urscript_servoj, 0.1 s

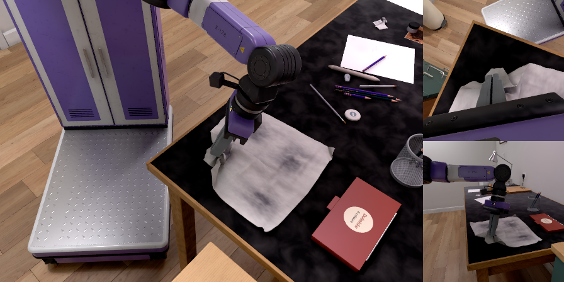R joints 56 -66 -86 89 -84 -99 -49, 408 426 792, -1 -38 -93, -99 14 -5, 1. Torso joints 408. Camera 920 382 1436, -64 4 -77, 5 100 1
servoj([0.9781, -1.1549, -1.5088, 1.5595, -1.4739, -1.7256, -0.8607])
rq_move(252)
set_torso([0.408])

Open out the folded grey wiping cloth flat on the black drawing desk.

servoj([0.9401, -1.1508, -1.4886, 1.6389, -1.4082, -1.6839, -0.8970])
rq_move(250)
